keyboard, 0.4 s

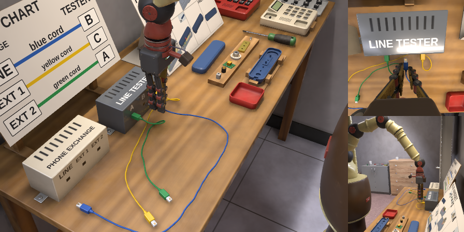R -34 648 801, 1 100 1, 49 -1 87, 13. Camera 716, 0 66 75, 100 -1 0

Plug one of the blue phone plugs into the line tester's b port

> a3 f7 s1 x13
